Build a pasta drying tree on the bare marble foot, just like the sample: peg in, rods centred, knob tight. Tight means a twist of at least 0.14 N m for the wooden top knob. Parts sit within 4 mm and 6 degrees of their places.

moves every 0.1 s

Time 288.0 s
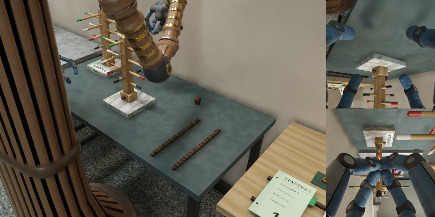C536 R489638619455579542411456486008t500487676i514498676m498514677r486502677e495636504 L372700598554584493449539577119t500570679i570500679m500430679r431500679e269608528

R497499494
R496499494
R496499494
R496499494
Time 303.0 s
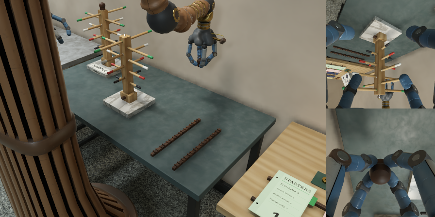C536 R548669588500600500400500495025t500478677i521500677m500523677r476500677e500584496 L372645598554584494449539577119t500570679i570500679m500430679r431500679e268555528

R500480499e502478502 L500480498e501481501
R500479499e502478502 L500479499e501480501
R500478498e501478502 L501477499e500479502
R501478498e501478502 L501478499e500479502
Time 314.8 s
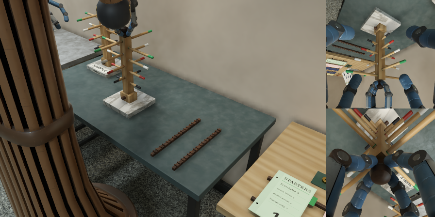C536 R457630587500600500429500570024t500479676i521500676m500523677r477500677e462576484 L372629598554584493449539577119t500570679i570500679m500430679r431500679e269537528

R501500498500532501500t499506497
R500501498500532501500t499506497
R500500498500532500500t499506497m498492496r511498494
R501500498500532500500t499506497
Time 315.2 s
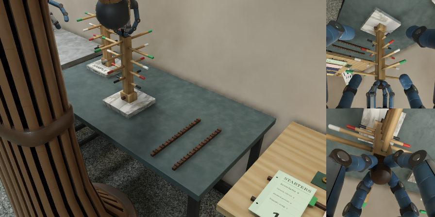C536 R457630587499600500470500595024t500479676i521500677m500523677r477500677e462577484 L372629598554584493449539577119t500570679i570500679m500430679r431500679e269537528

R501500499500532500500t499506497
R500500499500532500500t499506497r510499495
R500501498500532500500t499506497
R501500498500532500500t499506497
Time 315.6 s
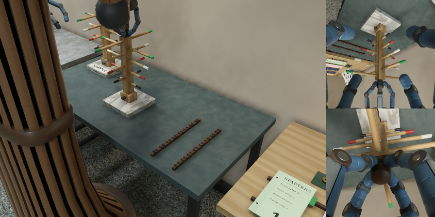C536 R457630587500600500519500598024t500479676i521500676m500523677r477500677e461577484 L372629598554584493449539577119t500570679i570500679m500430679r431500679e269537528

R501500498500532500500t499506497
R500500498500532500500t499506497
R500500498500532500500t499506497
R501501499500532500500t499506497i491501496m499492496
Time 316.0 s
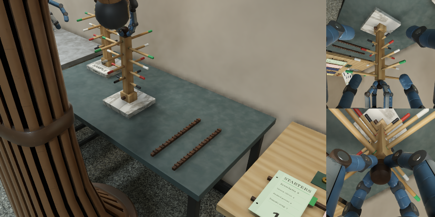C536 R457630587500600500563500577024t500479676i521500676m500523677r477500677e461577484 L372629598554584493449539577119t500570679i570500679m500430679r431500679e269537528

R501500498500532500500t499506497
R501500498500533500500t499506497
R501500498500533500500t499506497
R500500498500532500500t499506497
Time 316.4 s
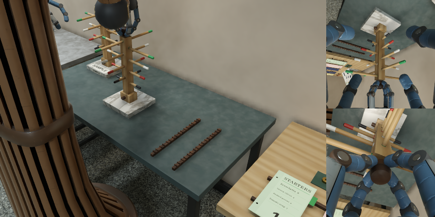C536 R457630587500600500593500537024t500479676i521500677m500523677r477500677e461577484 L372629598554584493449539577119t500570679i570500679m500430679r431500679e269537528

R500501498500532500500t499506497
R501500499500532500500t499506497
R501500499500532500500t499506497
R500500498500532500500t499507497
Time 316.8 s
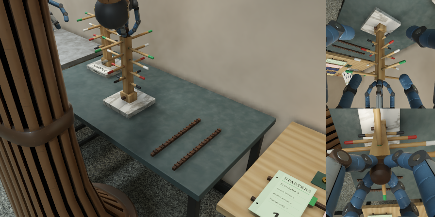C536 R457630587500600500599500489024t500479676i521500677m500523677r477500677e461577484 L372629598554584493449539577119t500570679i570500679m500430679r431500679e269537528

R500500498500532500500t499507497
R501501498501532500500t499507497
R501500498501532500500t499506497
R500500498500532500500t499506497
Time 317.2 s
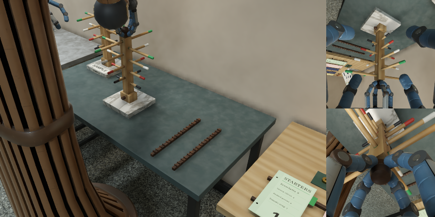C536 R457630587500600500582500443024t500479677i521501677m500523677r477500677e460577484 L372629598554584493449539577119t500570679i570500679m500430679r431500679e269537528

R500500499500532500500t499506496
R500500499500530500500t499506496
R501500498500526500500t499506496
R501500498500516500500t499506497
